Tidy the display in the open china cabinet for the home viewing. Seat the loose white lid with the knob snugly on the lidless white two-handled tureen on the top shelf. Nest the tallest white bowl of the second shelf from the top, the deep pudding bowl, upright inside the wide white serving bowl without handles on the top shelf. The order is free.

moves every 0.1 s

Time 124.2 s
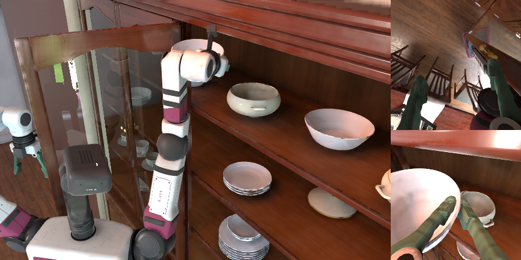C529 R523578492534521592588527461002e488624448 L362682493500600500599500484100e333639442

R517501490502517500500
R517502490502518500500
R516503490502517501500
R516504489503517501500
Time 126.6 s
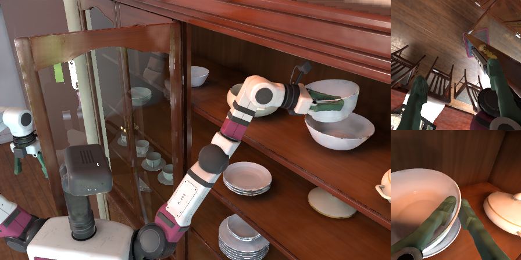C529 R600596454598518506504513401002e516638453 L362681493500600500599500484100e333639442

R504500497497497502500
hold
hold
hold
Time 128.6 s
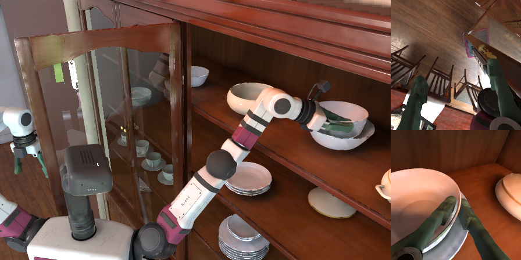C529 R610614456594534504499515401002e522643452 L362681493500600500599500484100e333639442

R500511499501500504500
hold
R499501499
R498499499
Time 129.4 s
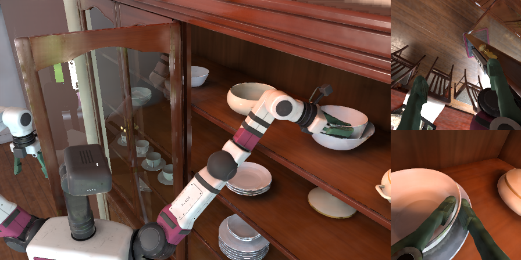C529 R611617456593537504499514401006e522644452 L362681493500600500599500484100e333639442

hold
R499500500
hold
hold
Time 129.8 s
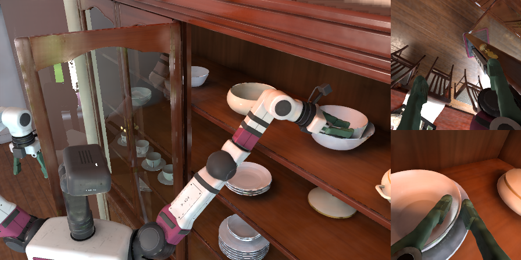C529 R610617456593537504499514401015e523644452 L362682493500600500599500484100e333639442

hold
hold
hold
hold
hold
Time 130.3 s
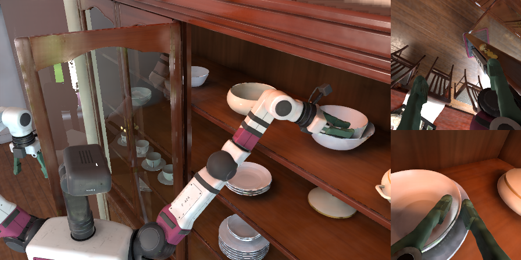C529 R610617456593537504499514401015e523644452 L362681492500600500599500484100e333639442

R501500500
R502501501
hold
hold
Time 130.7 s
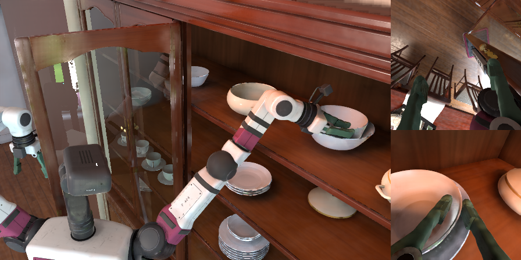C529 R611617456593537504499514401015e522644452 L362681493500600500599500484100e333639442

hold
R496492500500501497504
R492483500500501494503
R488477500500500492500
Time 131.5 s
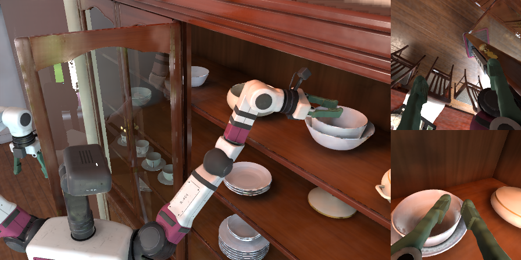C529 R598600458598517510507520402022e520645458 L362681493500600500599500484100e333639442

R465482519509489492533
R465489522509486493500
R466495523508485494500
R468498523507485495500
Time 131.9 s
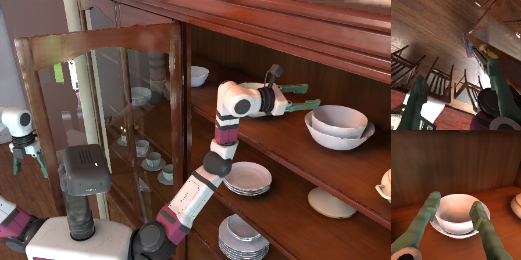C529 R582595468595503531529530409052e521651464 L362681493500600500599500484100e333639442

R469500523506484495500
R467503523506484495500
R466504523505484495500
R465505524504483494500
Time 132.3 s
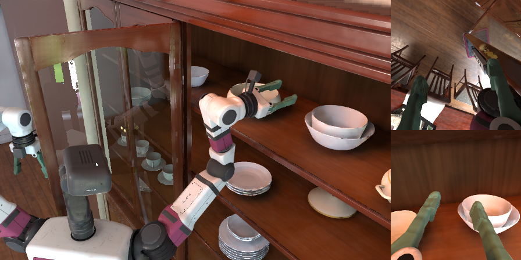C529 R567596479585492552552533421052e523658468 L362681492500600500599500484100e333639442

R465507524504483494500
R465508524504483495500
R465508523504483495500
R463509523503483494500
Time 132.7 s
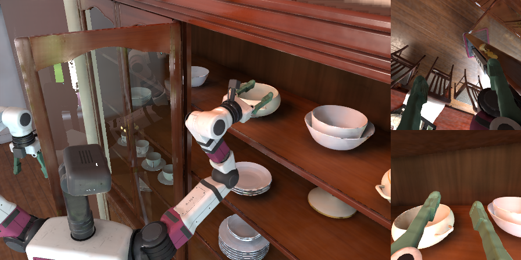C529 R551600489568480570572532439052e527666470 L362681493500600500599500484100e333639442

R462510523503483494500
R462511522503483495500
R461512521502482495500
R461513521502482495500
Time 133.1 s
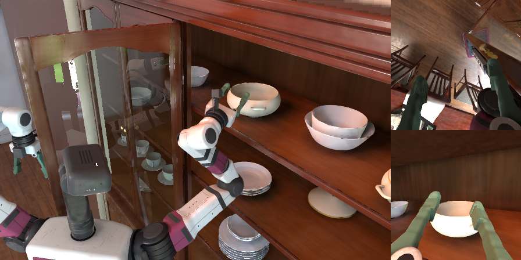C529 R534605499547472584588527460052e532674469 L362681493500600500599500484100e333639442

R462514520502482495500
R463515519501482495500
R463516518501482495500
R463518516501482495500
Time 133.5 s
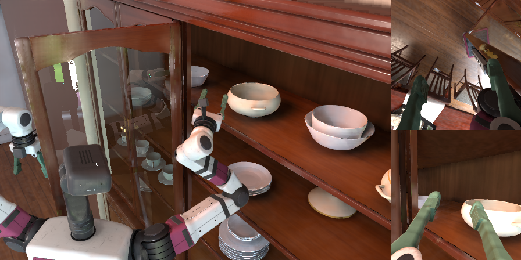C529 R518612507522467592597520485052e536682466 L362681493500600500599500484100e333639442

R464519516501482496500
R466521515500482496500
R468523514500482496500
R471525512500482496500
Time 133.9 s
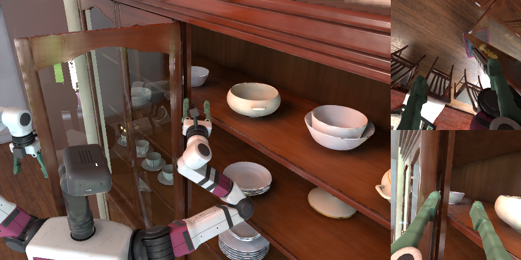C529 R503622513495466594599514510052e540691461 L362682493500600500599500484100e333639442

R473528511500482496500
R477532510499482497500
R483536510499483497500
R492540510499487497500
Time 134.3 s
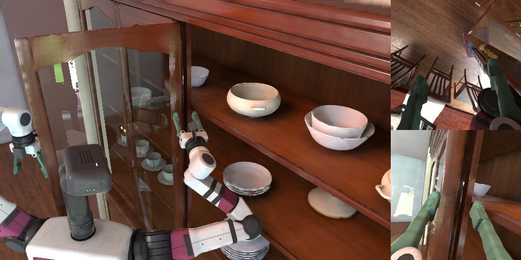C529 R494637517471467590594509534052e545701450 L362681493500600500599500484100e333639442

R502544511497491498500
R515543513496496499500
R525540515495501500500
R531537517494505500500
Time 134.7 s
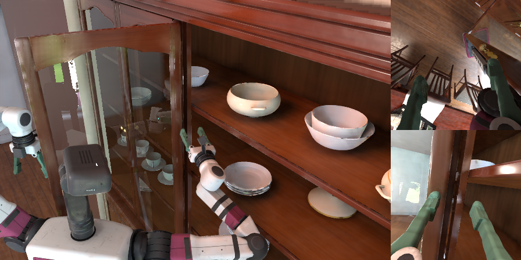C529 R502656523468473591593511536052e548708435 L362681492500600500599500484100e333639442

R535534518492508500500
R539530517491511500500
R542526515491514501500
R543521513491515502500
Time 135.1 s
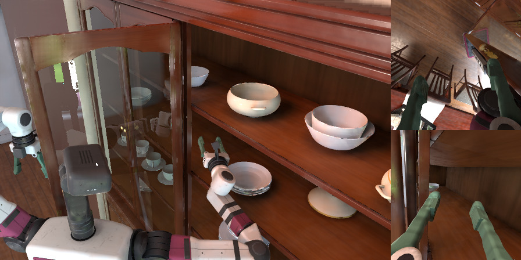C529 R519669531484485598597515518052e549708428 L362681493500600500599500484100e333639442

R542517511491515502500
R542513508492516502500
R541510505492517502500
R540508502493517502500
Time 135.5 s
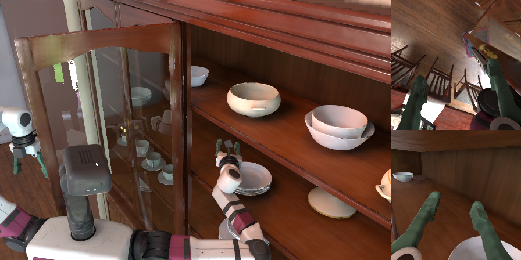C529 R538674534509497600598519492052e549707428 L362681493500600500599500484100e333639442

R539506499493516502500
R537506496494516503500
R536506493494517503500
R535506490494518502500
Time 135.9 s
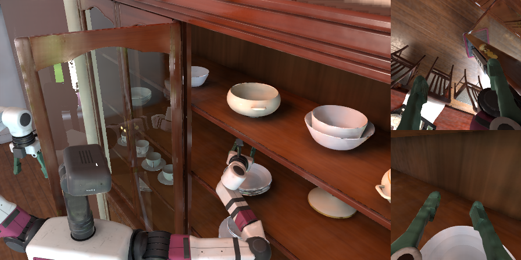C529 R554677532533507594592521467052e549705428 L362681492500600500599500484100e333639442

R535507488495517502500
R534507486495517502500
R533507483495518501500
R533507481495517501500
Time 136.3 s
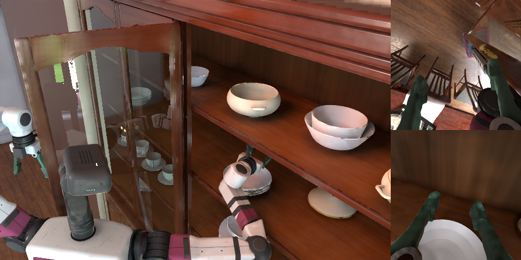C529 R569680525555515582580519443052e549704428 L362681493500600500599500484100e333639442

R533507479496517502500
R532507477496518502500
R531507476495518501500
R532508474495517501500
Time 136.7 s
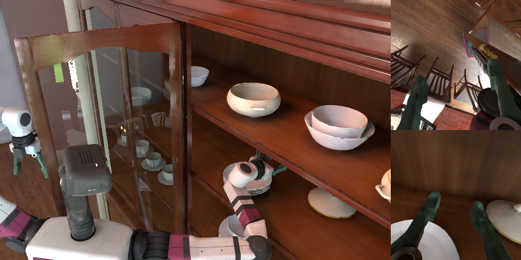C529 R584683515574521564562516423052e549703428 L362681492500600500599500484100e333639442

R532509473496517501500
R532509471496518501500
R533509469495517501500
R535510467495517501500
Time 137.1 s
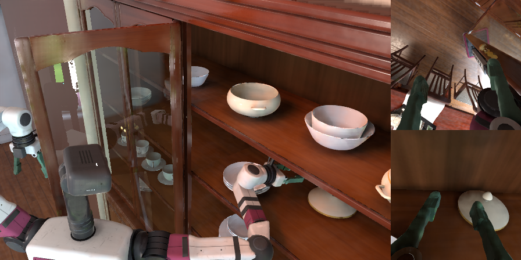C529 R598688502587526541540511409052e550700424 L362681493500600500599500484100e333639442

R537512466495516500500
R538514468494513500500
R537514473494509500500
R531512481496504500500
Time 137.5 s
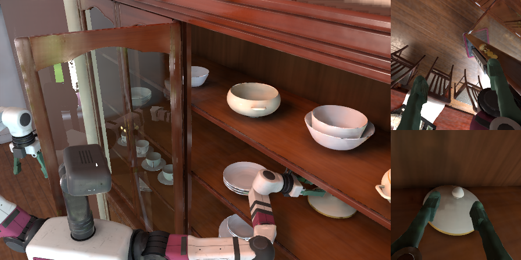C529 R615694489593529523523504403052e549696420 L362681492500600500599500484100e333639442

R523510489497501500500
R512505496
R503501500
hold
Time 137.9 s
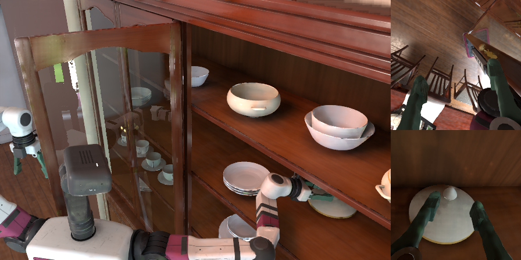C529 R620695487593529522523502403052e549696419 L362681493500600500599500484100e333639442

hold
hold
R500500500
R504501500500498500500
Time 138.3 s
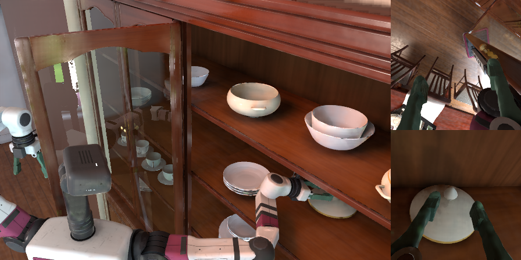C529 R620695488593529523524502403052e549696419 L362681492500600500599500484100e333639442

R510503501499496500500
R514505503498494500504
R516506507498491501500
R515507508499489501500
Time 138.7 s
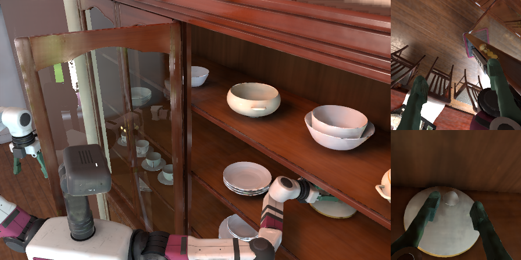C529 R626698489589531532534499406054e549697419 L362681492500600500599500484100e333639442

R511506508500490500500
R508505507500491500495
R507504507500491500500
R506503506500492500500
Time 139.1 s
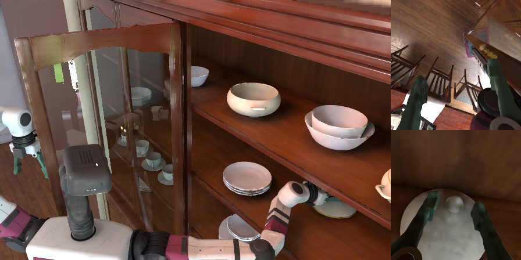C529 R630700492584531544547499412056e549698419 L362681492500600500599500484100e333639442

R505502505501493500504
R505501504501494499490
R505500503501494498460
R503500502501496499460
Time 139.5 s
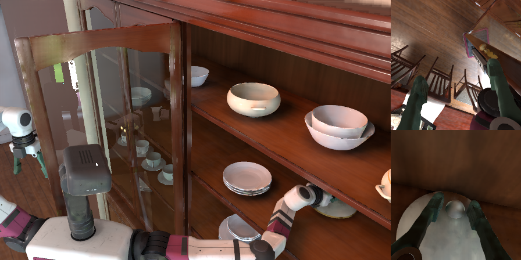C529 R632700494580529552555500416037e549699419 L362681493500600500599500484100e333639442

R501500501500499500460
R500499500500500500500
hold
hold
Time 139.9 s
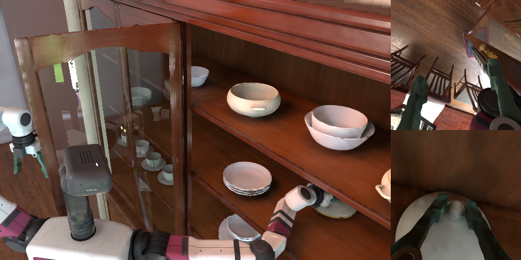C529 R632700494580529553555500416029e549699419 L362681493500600500599500484100e333639442

hold
R498491499500502500500
R495482499500503500500
R488473504501503498500
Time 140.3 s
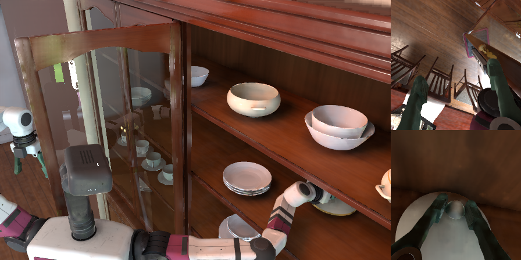C529 R631696494581529550552500415029e549697419 L363681493500600500599500484100e333639442

R480468511502502496500
R472468519502499495500
R466473524503496493500
R463477527503494492500
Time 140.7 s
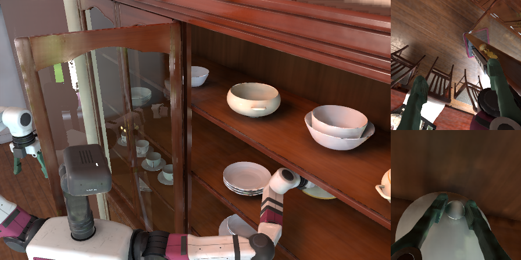C529 R618683503582520553554498416029e549695421 L362681493500600500599500484100e333639442

R462480527503492492500
R460481526504491491500
R458483524504490491500
R455485522503489492500
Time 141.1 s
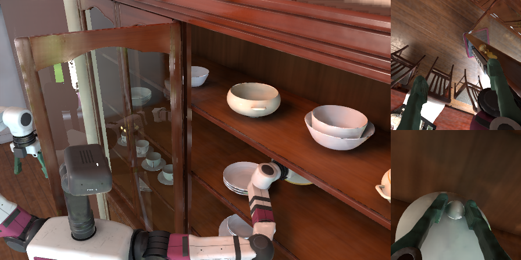C529 R601676514576507564565495424029e549698424 L362681493500600500599500484100e333639442

R453487520502488492500
R452491518501488493500
R451494516500488494500
R451496514499488494500
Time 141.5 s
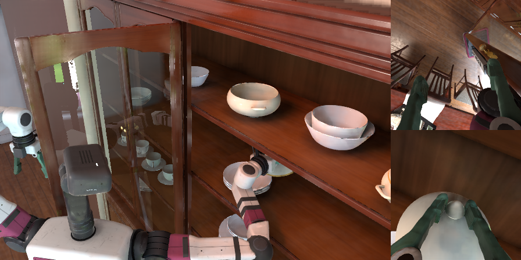C529 R580672522564500577576488436029e549701425 L362681493500600500599500484100e333639442

R450498512499488495500
R449498510498487496500
R449499508497487497500
R448500506496487498500
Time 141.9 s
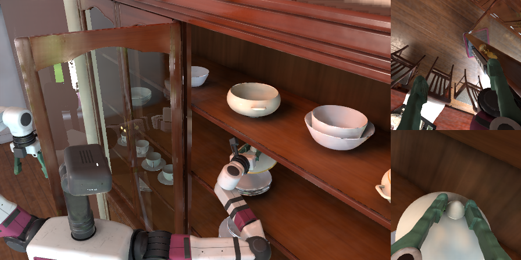C529 R558672526549500587586482452029e549705429 L362681493500600500599500484100e333639442

R448501503495487499500
R448501500493488499500
R449500497491488500500
R454494494490490503500
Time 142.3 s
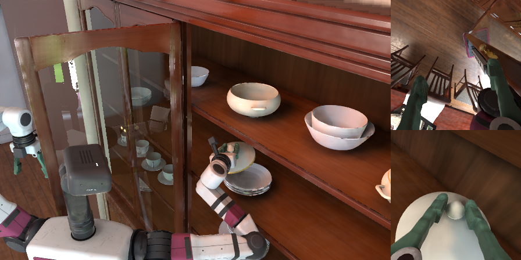C529 R536672525533510594593478469029e548708437 L362681493500600500599500484100e333639442

R459487490489492504500
R464480487488493504500
R468475484489494505500
R469471479492494506500
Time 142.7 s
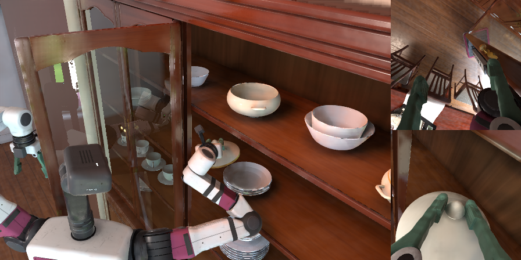C529 R521663519523527593597482482029e545697450 L362682493500600500599500484100e333639442

R469470476494494506500
R469470473496493506500
R469469473499492506500
R469468474501492506500
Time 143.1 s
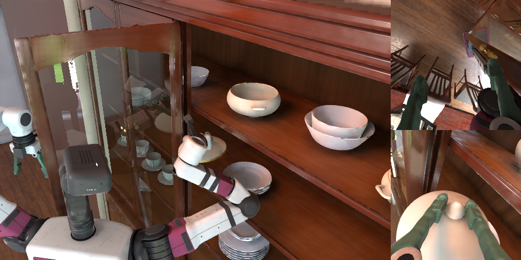C529 R507650507511533594599490492028e542681453 L362682493500600500599500484100e333639442

R469467476503491506500
R470465478505490506500
R474461481507490506500
R483456486509491505500
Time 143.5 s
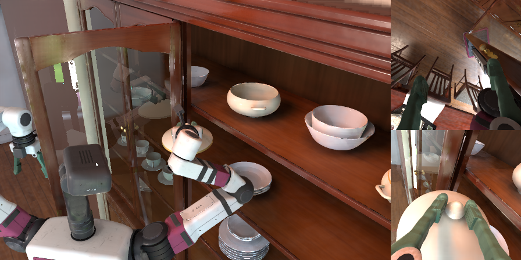C529 R496634498495525597600498505029e537669456 L362682493500600500599500484100e333639442

R493451492511492504500
R505451500512496503500
R514453507512499502500
R520456512512502502500
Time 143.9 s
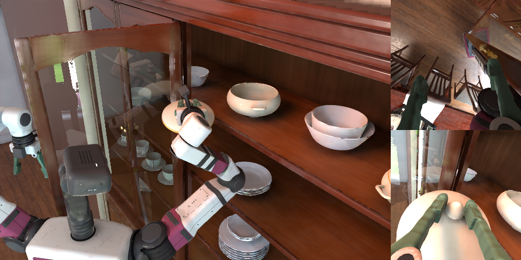C529 R499613499489509599599500511029e531662462 L362681492500600500599500484100e333639442

R523461514511504501500
R521470512509506501500
R516479509507506501500
R508489505
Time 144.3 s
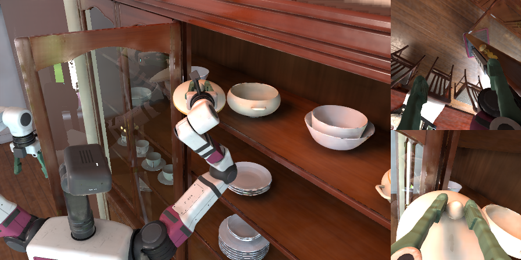C529 R507601504496498600600501504029e525660468 L362682493500600500599500484100e333639442

hold
hold
hold
hold
hold
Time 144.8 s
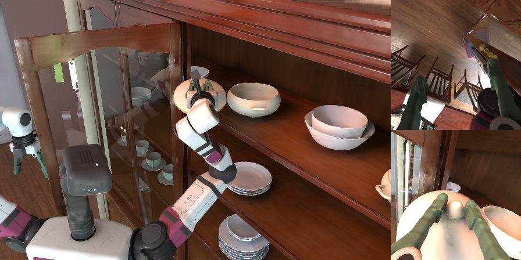C529 R507601504497497600600501503029e525660468 L362681493500600500599500484100e333639442

R506495504501503500500
R512489508503506501500
R517485512504509502500
R521484516504513502500
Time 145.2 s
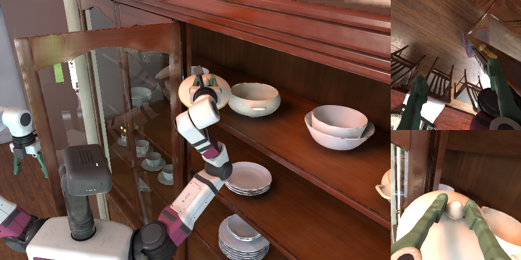C529 R513597507505494600600502495029e521658472 L362681492500600500599500484100e333639442

R522486517503515502500
R521489516502516503500
R519491514501517503500
R517493513501518503500
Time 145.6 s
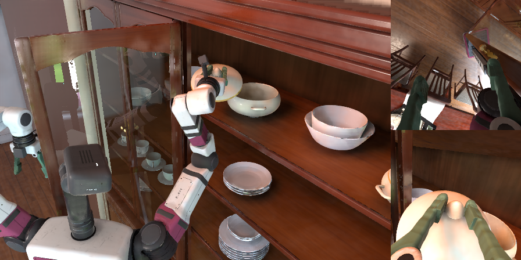C529 R522593515528493596596506472029e509655479 L362682493500600500599500484100e333639442

R514495512501518503500
R513497512500518502500
R513499511498518502500
R512501510497518502500
